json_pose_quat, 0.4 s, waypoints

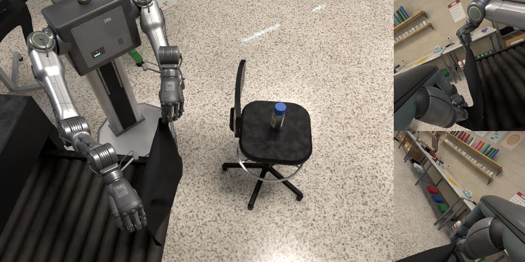R 979 -328 1151, 40 -12 -91, 91 -4 40, 0, tips 14 48 148, 26 58 149, 5 58 149, -15 58 145, -33 59 130. L 680 -26 1151, 14 -28 -95, -85 45 -26, 0, tips 17 -47 149, 25 -61 150, 5 -58 150, -15 -57 145, -33 -60 130. Camera 1396 -335 2145, -48 30 -82, 61 79 -7
{"right": {"position": [0.979, -0.328, 1.151], "rotation": [0.184, 0.714, 0.667, 0.105], "gripper": 0.000, "thumb": [0.014, 0.048, 0.148], "index": [0.026, 0.058, 0.149], "middle": [0.005, 0.058, 0.149], "ring": [-0.015, 0.058, 0.145], "little": [-0.033, 0.059, 0.130]}, "left": {"position": [0.680, -0.026, 1.151], "rotation": [0.009, 0.498, -0.852, 0.159], "gripper": 0.000, "thumb": [0.017, -0.047, 0.149], "index": [0.025, -0.061, 0.150], "middle": [0.005, -0.058, 0.150], "ring": [-0.015, -0.057, 0.145], "little": [-0.033, -0.060, 0.130]}}

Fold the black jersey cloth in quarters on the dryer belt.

{"right": {"position": [0.924, -0.375, 1.132], "rotation": [0.211, 0.763, 0.610, 0.022], "thumb": [0.019, 0.065, 0.142], "index": [0.024, 0.050, 0.146], "middle": [0.005, 0.054, 0.148]}, "left": {"position": [0.627, -0.072, 1.132], "rotation": [0.135, 0.403, -0.893, 0.149], "thumb": [0.019, -0.066, 0.143], "index": [0.024, -0.051, 0.146], "middle": [0.005, -0.052, 0.147], "little": [-0.032, -0.060, 0.130]}}
